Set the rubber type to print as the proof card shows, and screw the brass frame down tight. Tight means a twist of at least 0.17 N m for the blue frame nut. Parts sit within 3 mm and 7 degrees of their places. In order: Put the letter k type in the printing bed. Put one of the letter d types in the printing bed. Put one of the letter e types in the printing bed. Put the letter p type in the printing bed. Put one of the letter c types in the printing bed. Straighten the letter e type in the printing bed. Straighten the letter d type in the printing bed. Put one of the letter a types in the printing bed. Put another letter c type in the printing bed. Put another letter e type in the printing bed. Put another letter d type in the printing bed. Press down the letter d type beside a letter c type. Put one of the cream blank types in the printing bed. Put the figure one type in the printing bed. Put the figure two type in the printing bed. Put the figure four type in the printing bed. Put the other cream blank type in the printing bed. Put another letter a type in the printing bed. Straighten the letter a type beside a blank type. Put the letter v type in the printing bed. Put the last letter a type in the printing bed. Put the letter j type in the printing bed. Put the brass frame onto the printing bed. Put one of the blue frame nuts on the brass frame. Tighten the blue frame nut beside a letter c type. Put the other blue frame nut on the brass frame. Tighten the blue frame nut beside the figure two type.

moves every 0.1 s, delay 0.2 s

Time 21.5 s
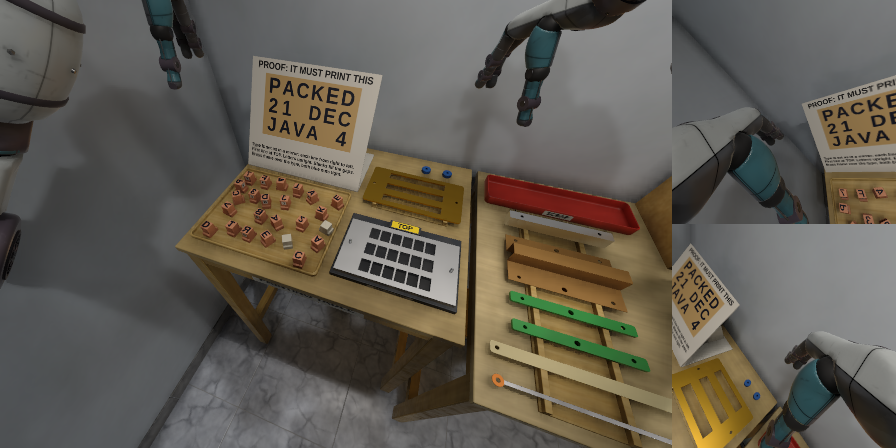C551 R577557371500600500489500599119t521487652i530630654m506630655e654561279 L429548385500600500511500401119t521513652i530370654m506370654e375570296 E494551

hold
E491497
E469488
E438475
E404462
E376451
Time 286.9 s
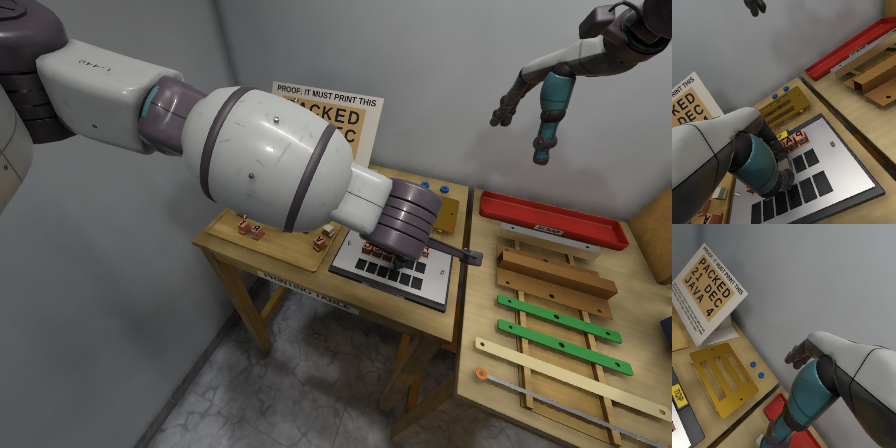C546 R585559365500600500495500600119t521486652i530630654m506630654e657564269 L534612335500600504467503406004t522458652i524424655m509445579e417520324 E497546

hold
L499501500
hold
L500502500
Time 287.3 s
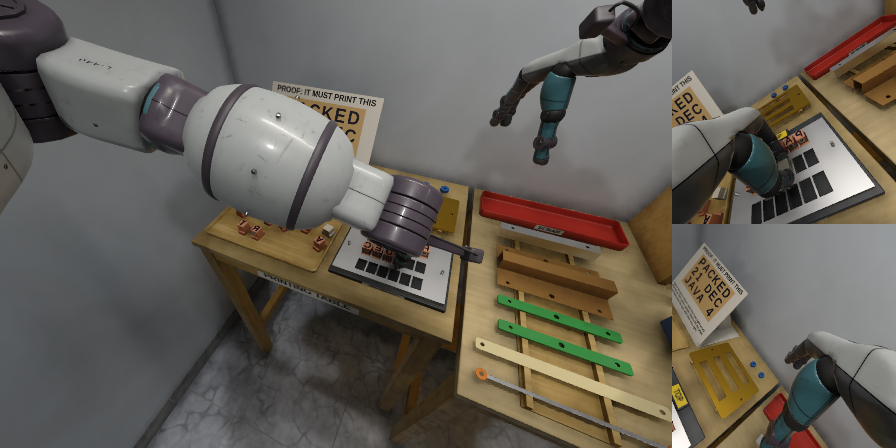C546 R585559365500600500495500600119t521486652i530630654m506630654e656564269 L534612335499600502467502406004t522458652i524424655m509445579e417520324 E497546

hold
L499502500499500500500
L500501500
hold
hold
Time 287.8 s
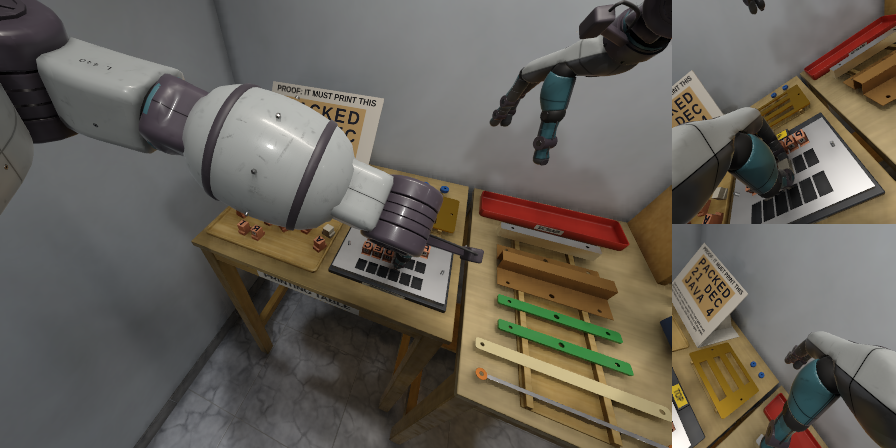C546 R585559365500600500495500600119t521486652i530630654m506630654e656564269 L534612335499600502467502406004t522458652i524424655m509445579e416520324 E497546

hold
L500502500
hold
L500503500
L500502499
L500501498
L500500499
L498499499
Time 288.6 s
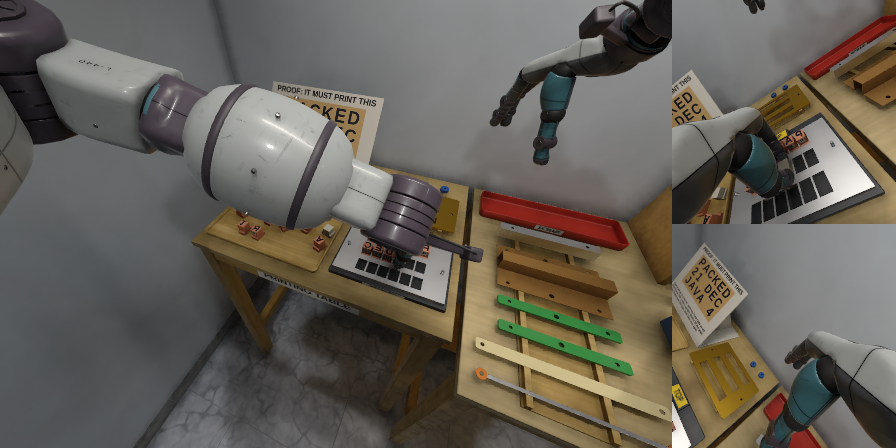C546 R585559365500600500495500600119t521486652i530630654m506630654e657564269 L534612335500600502467501406004t522458652i524424655m509445579e416520324 E497546

L500499500
L501500500
L500501500
L500502500
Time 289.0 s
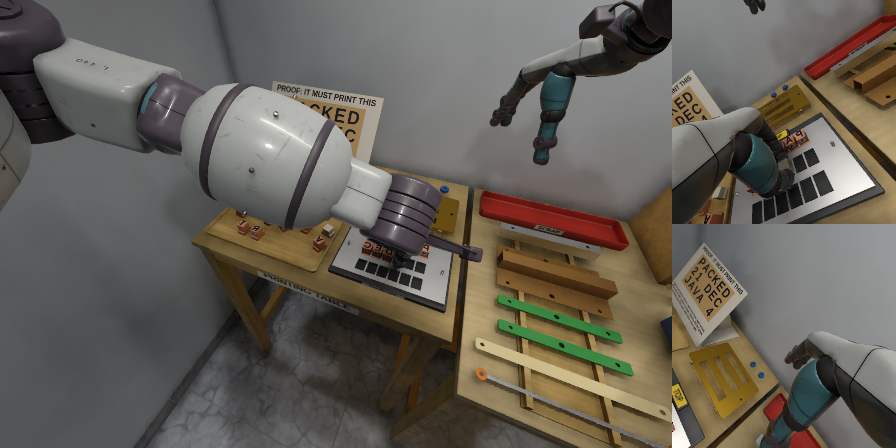C546 R585559365500600500495500600119t521486652i530630654m506630654e656563269 L534612335499600502467501406004t522458652i524424655m509445579e416520324 E497546

hold
L500503499
L499502500
L499501501
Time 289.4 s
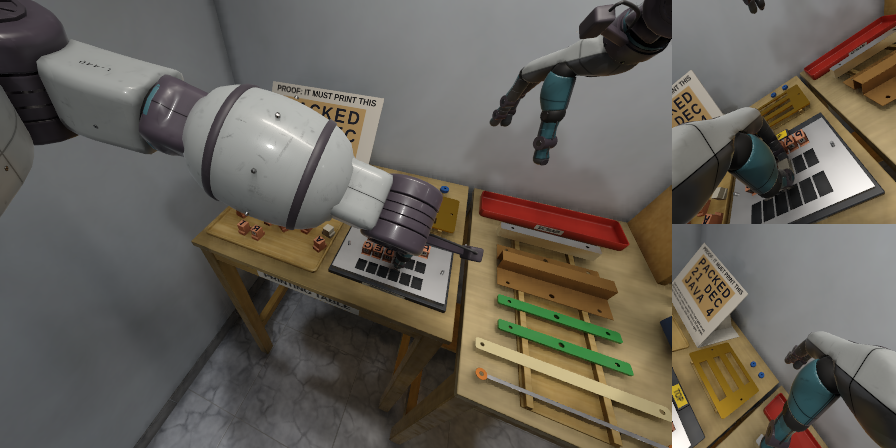C546 R585559365500600500495500600119t521486652i530630654m506630654e657564269 L534612335500600502467501406004t522458652i524424655m509445579e416520324 E497546

L500500500
L500501500
hold
L500502500
hold
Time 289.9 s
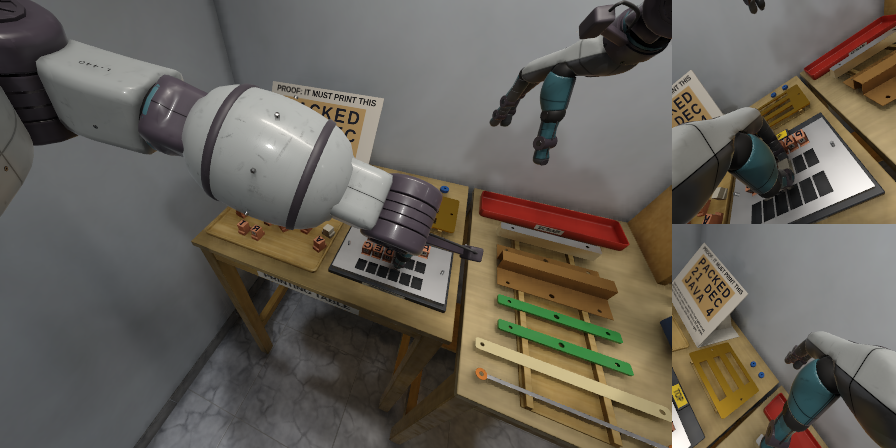C546 R585559365500600500495500600119t521486652i530630654m506630654e657564269 L534612335499600502467501406004t522458653i524424655m509445579e416521324 E497546

hold
L501501501
L501500501
hold
L502499500
L501499499
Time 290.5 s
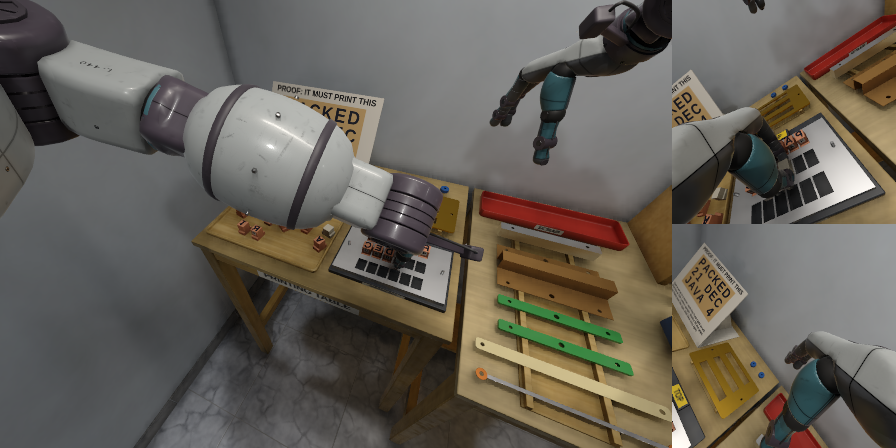C546 R585559365500600500495500600119t521486652i530630654m506630654e657564269 L534612336499600501467501406004t522459653i524425654m509445579e416521324 E497546

L500501500
Lt502488497i502515495
L500502500
hold
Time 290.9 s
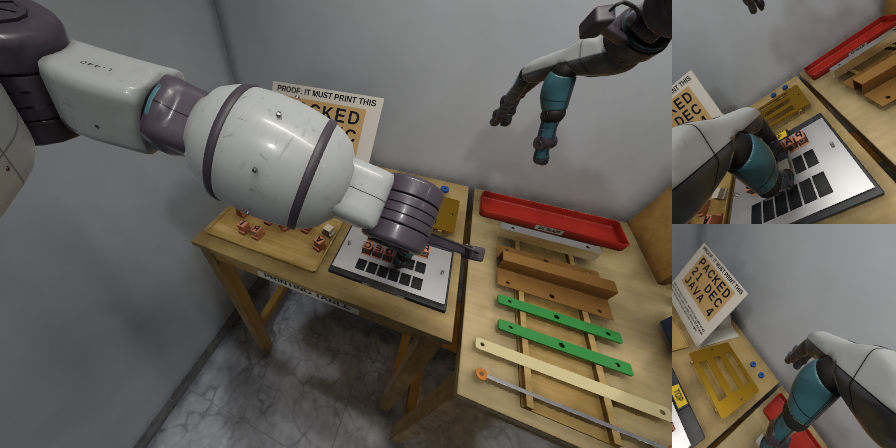C546 R585559365500600500495500600119t521486652i530630654m506630654e656563269 L534612335499600501467501406004t522458653i524424654m509445579e416521324 E497546

L501501499
L501501498
L501500497
L500499497
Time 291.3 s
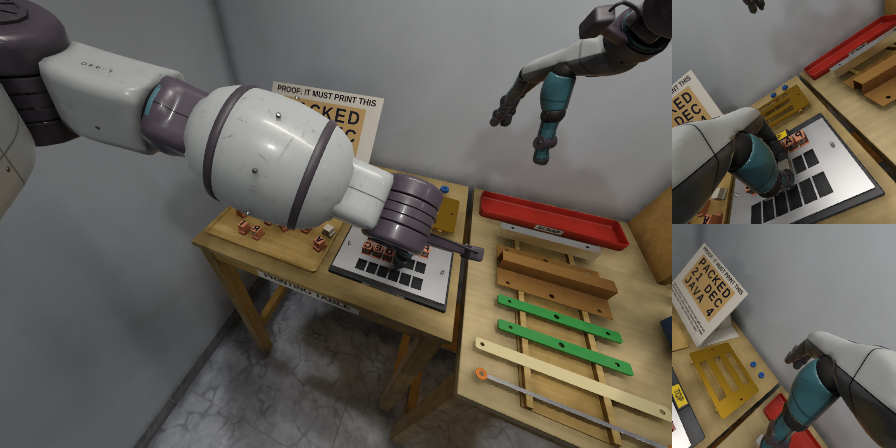C546 R585559365500600500495500600119t521486652i530630654m506630654e657564269 L534612336499600501467501406004t522459653i524425654m509445579e417521324 E497546

L500499499
L500500500
hold
L500501499
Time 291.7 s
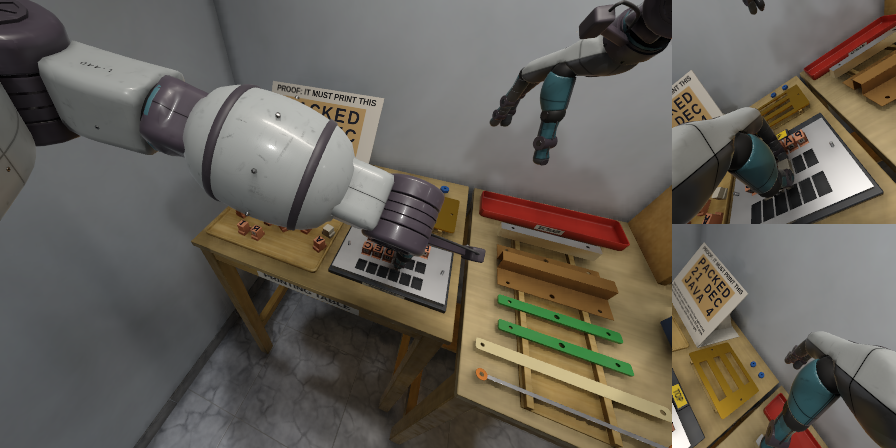C546 R585559365500600500495500600119t521486652i530630654m506630654e656563269 L534612335499600502467501406004t522459653i524425654m509445579e416521324 E497546

L500502500
L500503500
L500502499
L499501498
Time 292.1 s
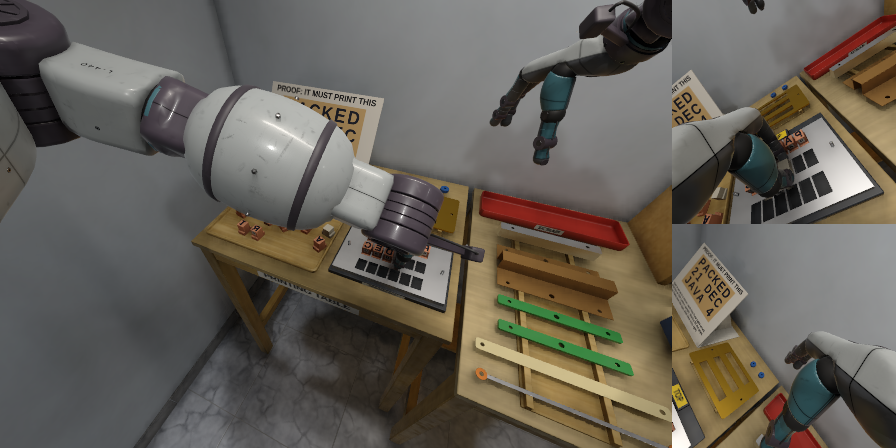C546 R585559365500600500495500600119t521486652i530630654m506630654e656564269 L534612335499600501467501406004t522459653i524425654m509445579e416521324 E497546

L499500499
L499501500
hold
L499502500
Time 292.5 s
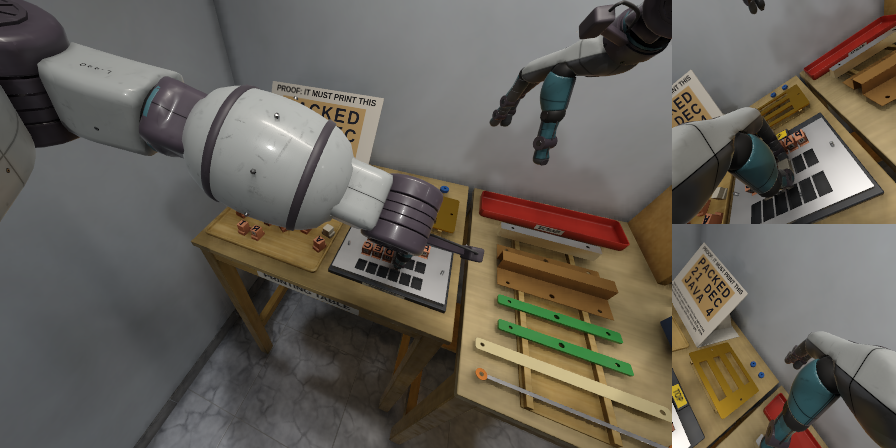C546 R585559365500600500495500600119t521486652i530630654m506630654e656563269 L534612335499600501467501406004t522459653i524424654m509445579e416521324 E497546

hold
L499503500
L499502499
L498501500
hold
L499501501
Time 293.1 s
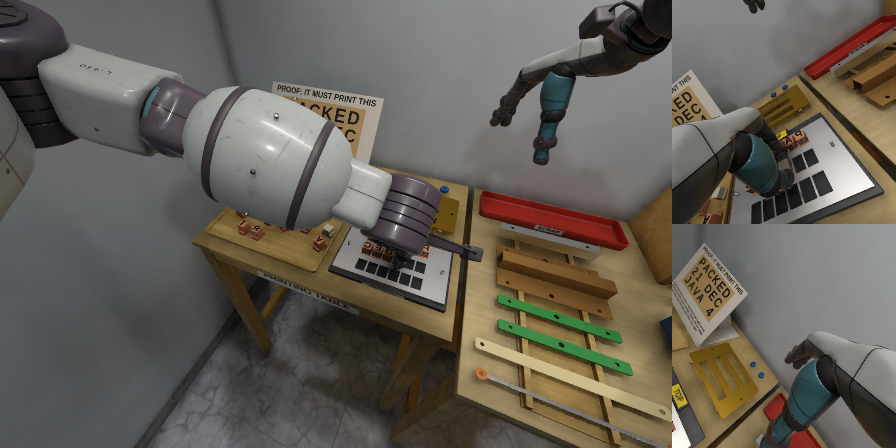C546 R585559365500600500495500600119t521486652i530630654m506630654e656564269 L534612335500600501467501406004t522458653i524424654m509445579e416521324 E497546

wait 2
L499502500
L498501500
L498500500
hold
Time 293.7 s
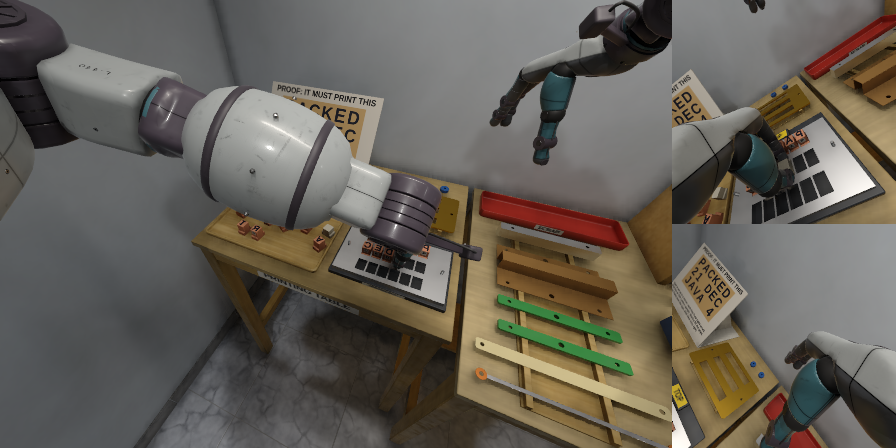C546 R585559365500600500495500600119t521486652i530630654m506630654e656564269 L534612335499600501467501406004t522459653i524425654m509445579e416522324 E497546

L500501501
hold
L500502501
hold
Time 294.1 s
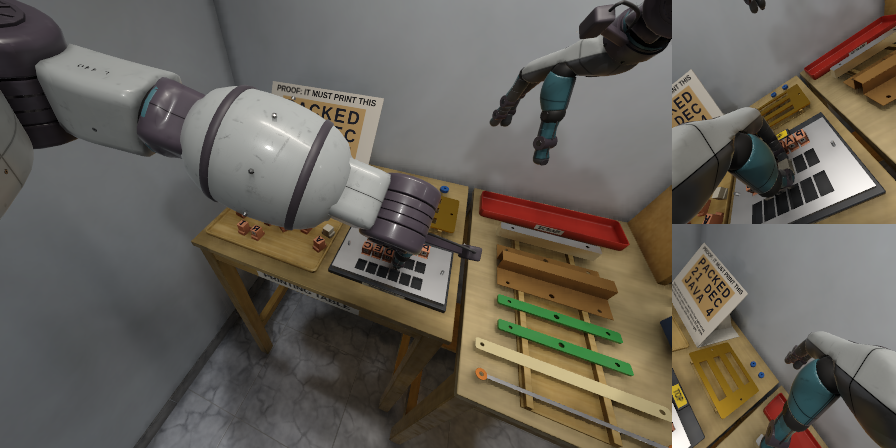C546 R585559365500600500495500600119t521486652i530630654m506630654e656564269 L534612336499600501467501406004t522459653i524425654m509445579e415522324 E497546

L499502500
L498501501
L499501502
L499500501
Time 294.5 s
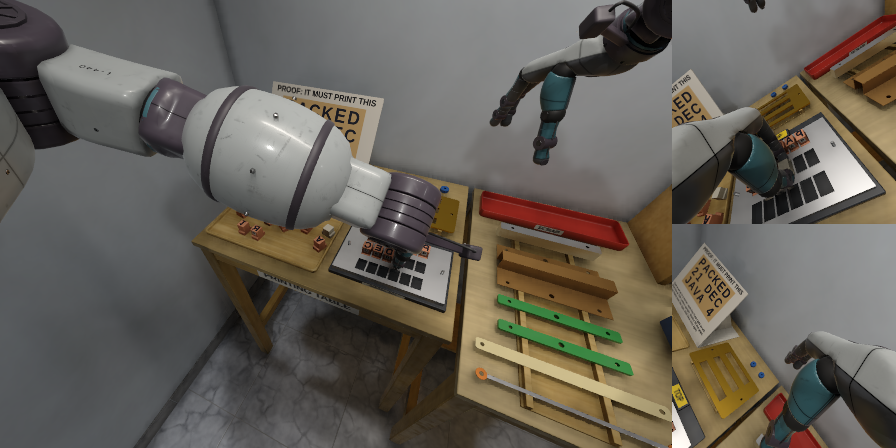C546 R585559365500600500495500600119t521486652i530630654m506630654e656564269 L534612336499600501467501406004t522459653i524425654m509445579e415522324 E497546

L499499501
L500499501
L500500501
L500501501
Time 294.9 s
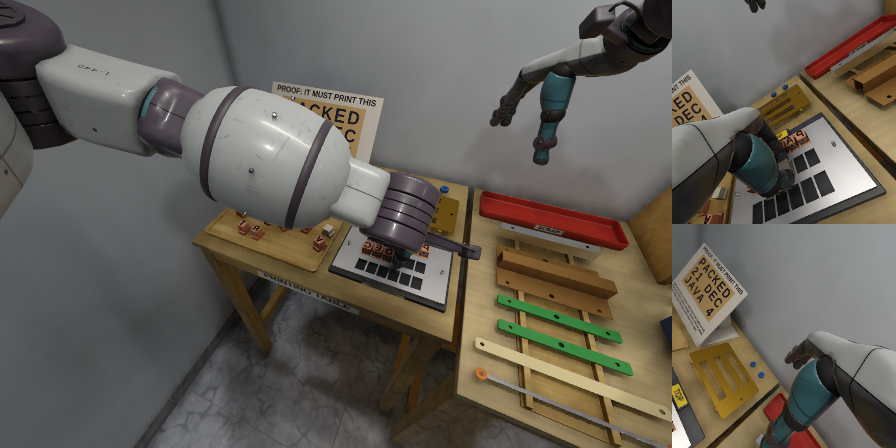C546 R585559365500600500495500600119t521486652i530630654m506630654e656564269 L534612336499600501467501406004t523459653i524425654m509445579e415522324 E497546

L500502500
hold
L500502501
hold
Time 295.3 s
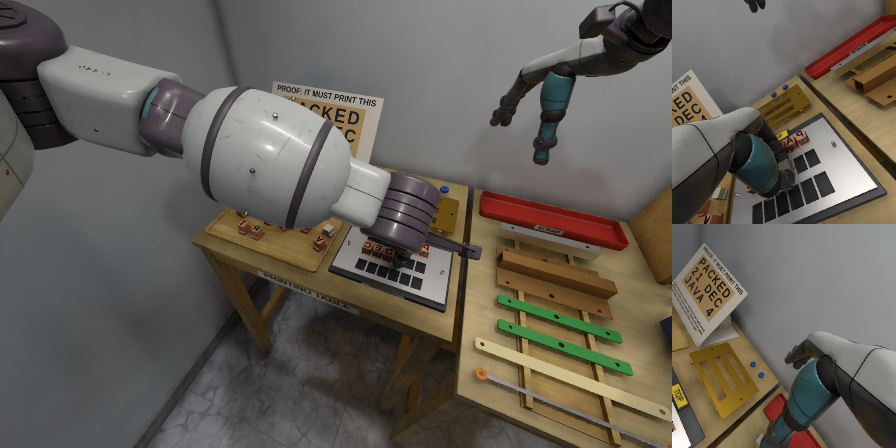C546 R585559365500600500495500600119t521486652i530630654m506630654e656564269 L534612336499600501467501406004t523459653i524425654m509445579e415522324 E497546

L501500500
hold
L501501500
L500502500
hold
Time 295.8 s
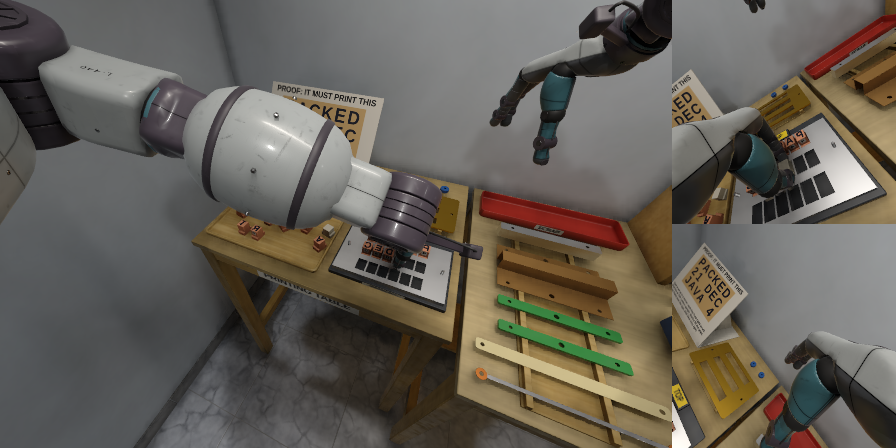C546 R585559365500600500495500600119t521486652i530630654m506630654e656564269 L534612336499600501467501406004t523460653i524425654m509445579e416522324 E497546

L500503500
L501502500
L502501500
L503501500
L502500499
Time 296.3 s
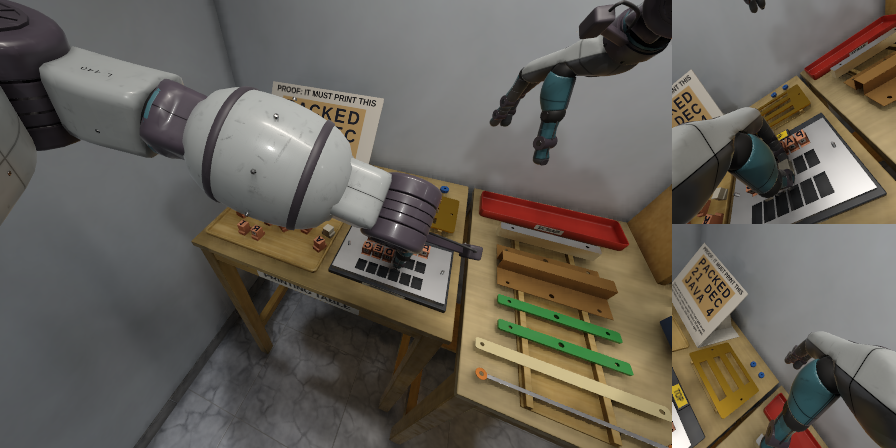C546 R585559365500600500495500600119t521486652i530630654m506630654e657564269 L534612336499600501467501406004t522459653i524425654m509445579e416522324 E497546

L502499499i502513496
L501500499
L500501499
hold
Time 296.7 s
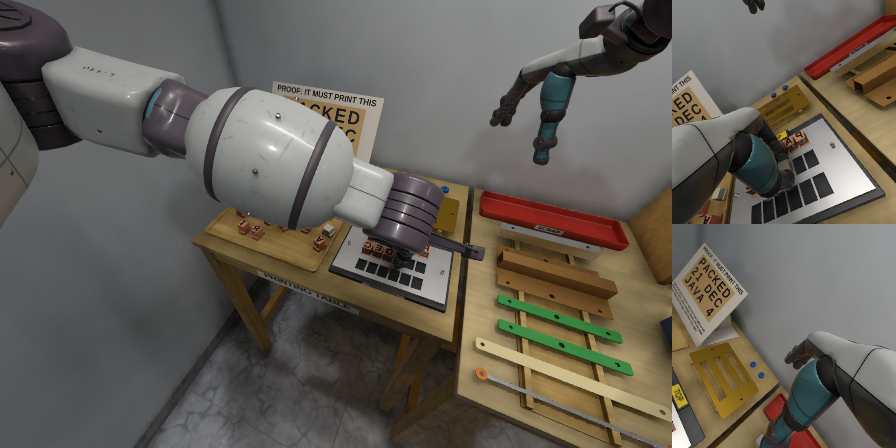C546 R585559365500600500495500600119t521486652i530630654m506630654e657564269 L535612336499600501467501406004t522460653i524425654m509445579e416522324 E497546

L500502500
hold
hold
L500500500
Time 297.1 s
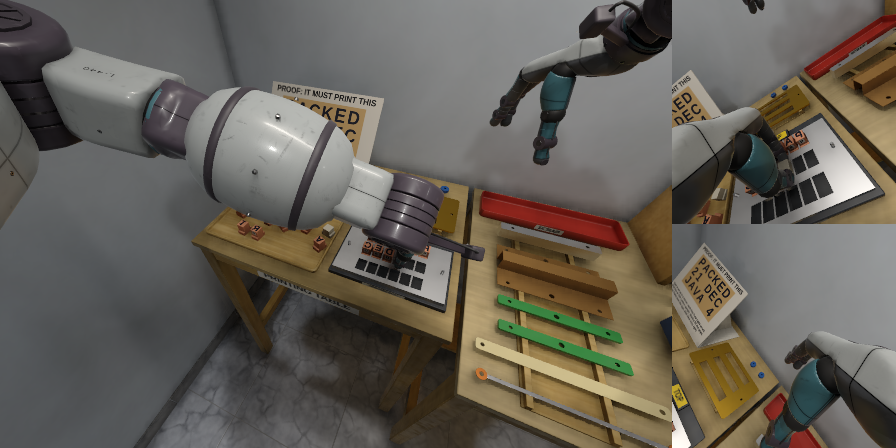C546 R585559365500600500495500600119t521486652i530630654m506630654e657564269 L534612336499600501467501406004t522459653i524425654m509445579e416522324 E497546

L499500500t501490497i501510497
Lt500497499i500503499
Lt500501500i500499500
hold
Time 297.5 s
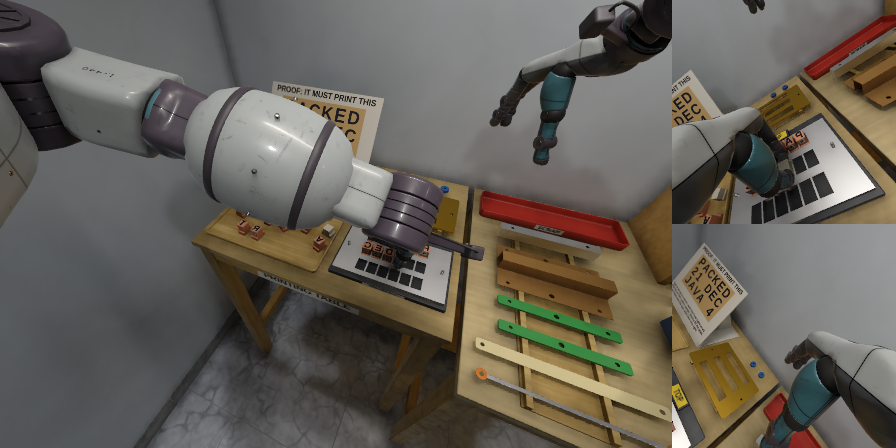C546 R585559365500600500495500600119t521486652i530630654m506630654e656564269 L534612336499600501467501406004t522459653i524425654m509445579e416522324 E497546

Lt500501500i500499500
Li500499500
Lt500502500i499498500
Li499497500
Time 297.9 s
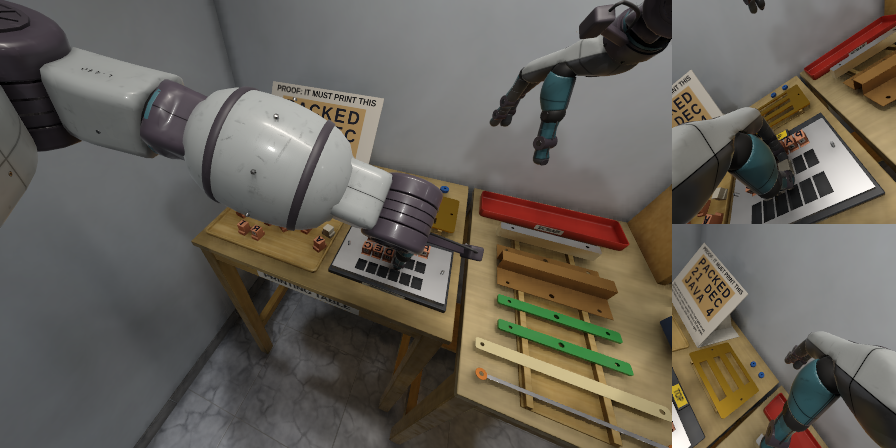C546 R585559365500600500495500600119t521486652i530630654m506630654e656564269 L534612336499600501467501406007t522461653i524424655m509445579e416522324 E497546

hold
hold
Li499497500
hold
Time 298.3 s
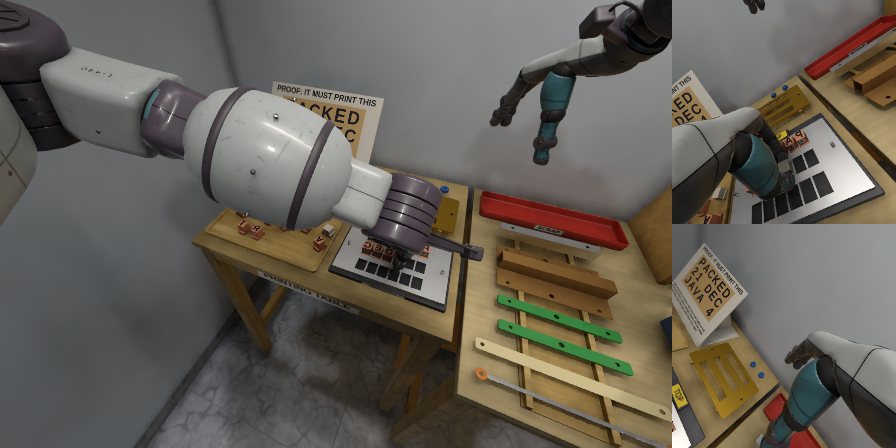C546 R585559365500600500495500600119t521486652i530630654m506630654e656564269 L534612336499600501467501406009t521463653i524423654m509445579e416522324 E497546

hold
L500500500i499496501
L500498499
L500496500
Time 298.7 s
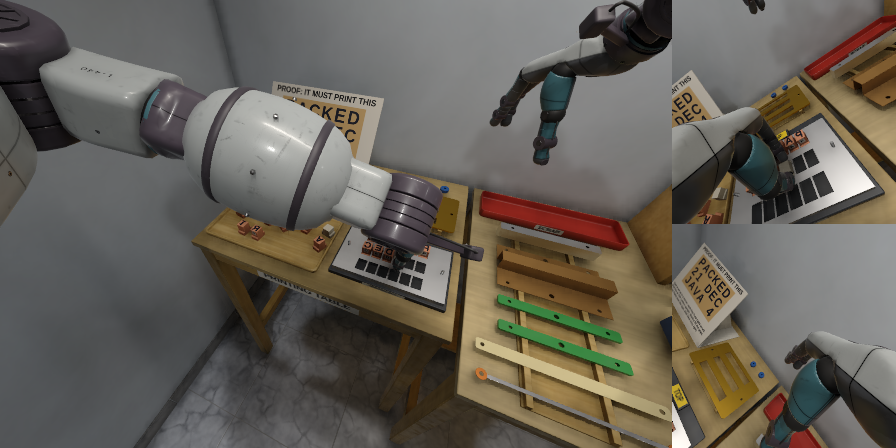C546 R585559365500600500495500600119t521486652i530630654m506630654e656564269 L534612335499600502467501406009t522463653i524423654m509445579e416522324 E497546

L500495500m500500501
L500493500i500501500
L500490500i500502500
L498487501499501500500m500501506
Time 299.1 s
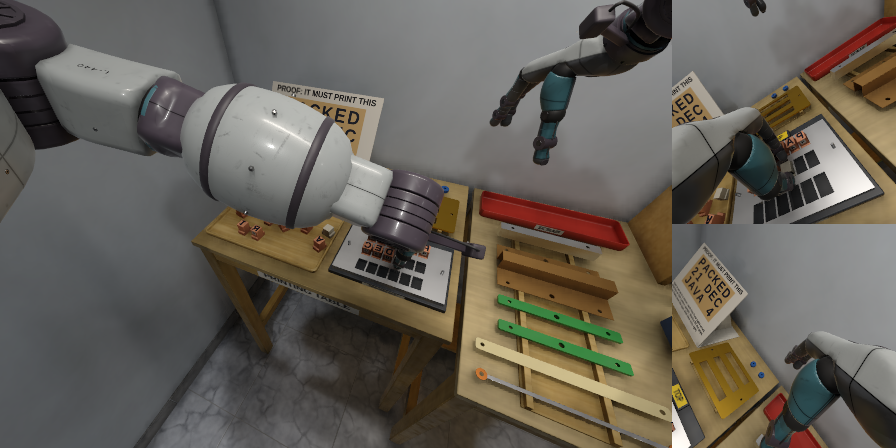C546 R585559365500600500495500600119t521486652i530630654m506630654e656564269 L534611335499600501467501406011t522463653i523419655m509445579e415522324 E497546

L497485501499503500500t500502500i500499500m500501505e491488496
Re500500500 L495486502499506500500t500503500i500497500m500503506
L493489504499509499500m500502505
L488495504499512499500m500501505e474496490
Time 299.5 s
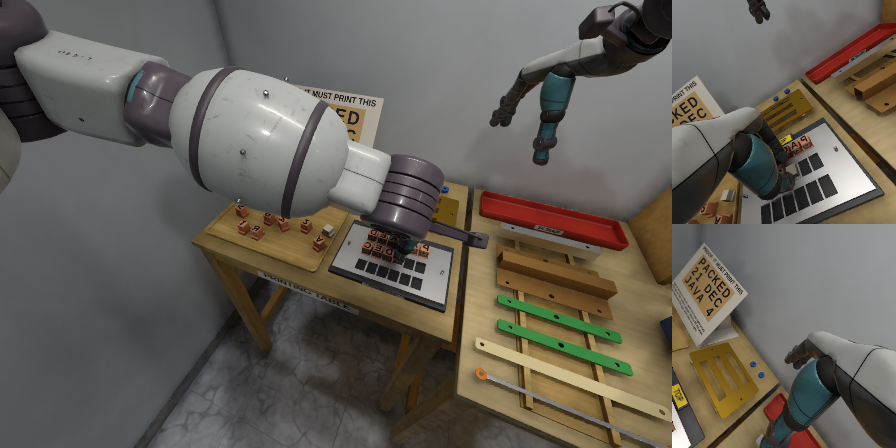C546 R585559365500600500495500600119t521486652i530630654m506630654e656564269 L533606335499600501465500406010t521464653i523421655m509446584e413519323 E497546

L485496506500514500500
L482499505500517500500m500499502
L481499505500518499500m500499502
L480499505499519499500e469495484
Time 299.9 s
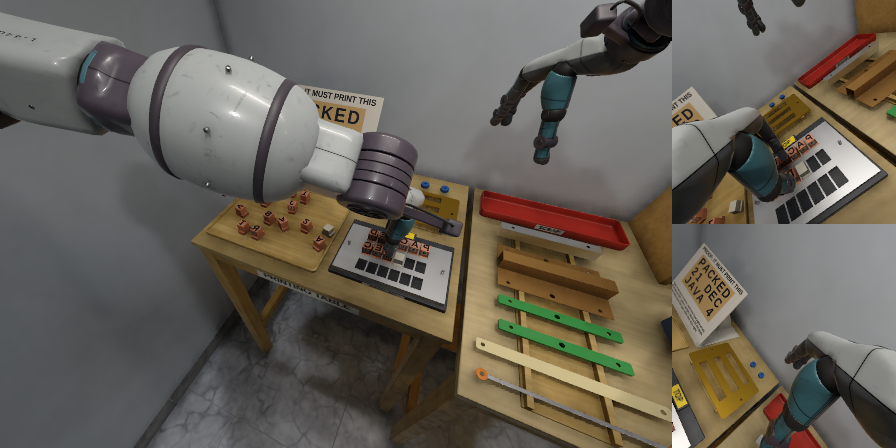C546 R585558365500600500495500600119t521486652i530630654m506630654e656563269 L529602337499600500450500413013t521466653i523418655m509448590e404515319 E497546

L480500505499519500500m499499502
L481499505499519500500
L481501504499519500500
L481500506500519499500e482491486
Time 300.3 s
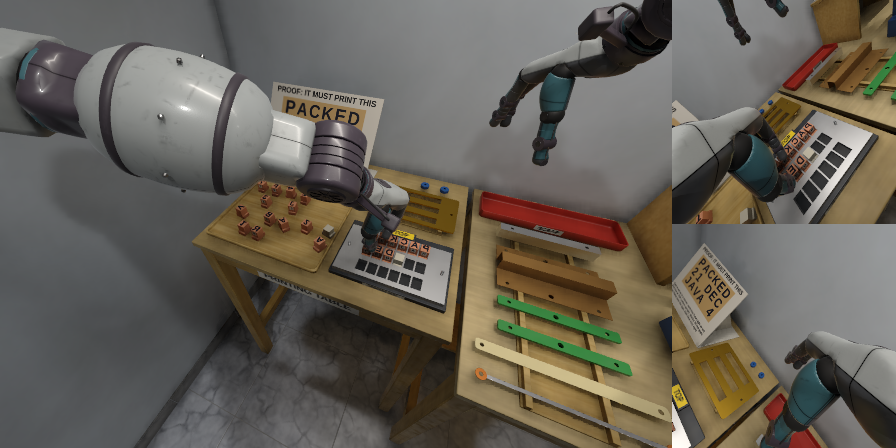C546 R585559365500600500495500600119t521486652i530630654m506630654e657564269 L521603339499600500428500430014t521466653i523418655m509447592e392514313 E497546

L481500506499519500500
L481499507499518500500
L481498507499518500500
L481500506499519500500
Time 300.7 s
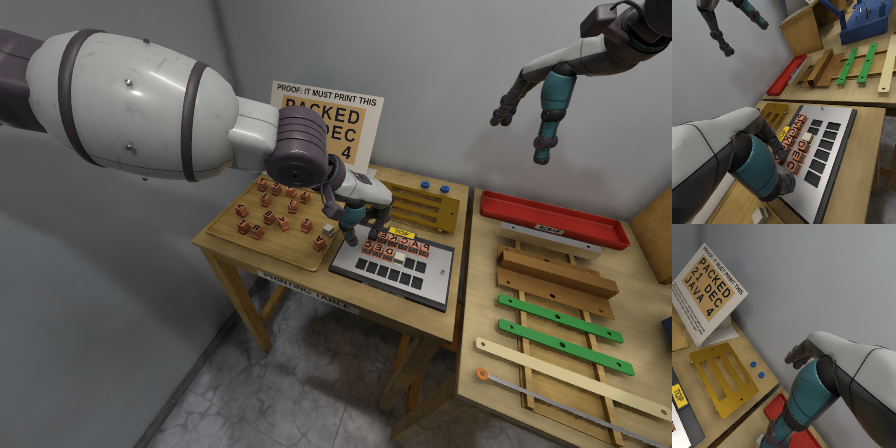C546 R585558365500600500495500600119t521486652i530630654m506630654e657563269 L513602341499600500412499453014t521466653i523418655m508446592e384510307 E497546

L482500505499519500500e485517494
L481501505499519500500
L481501506500519500500
L481502505500519500500
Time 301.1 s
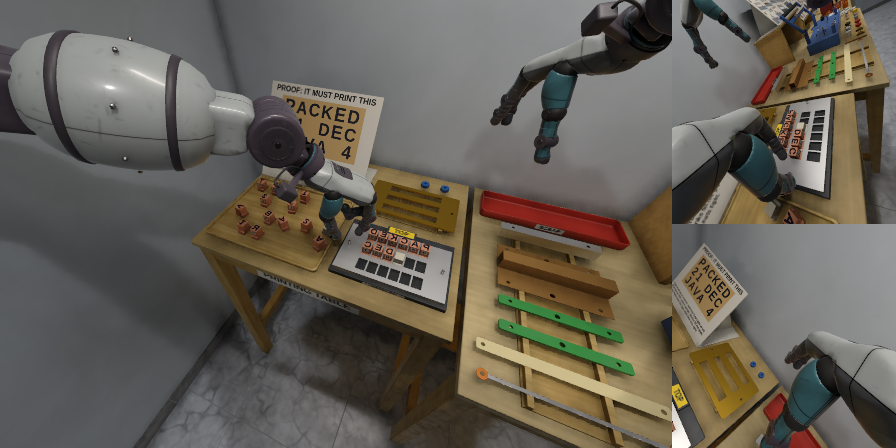C546 R585558365500600500495500600119t521486652i530630654m506630654e657563269 L505601344500600500402500479014t521466653i523418655m508446592e377515304 E497546

L481501504499519500500e495520499
L482500505499519501500
L482499505499519501500
L482500505499519500500e501512502
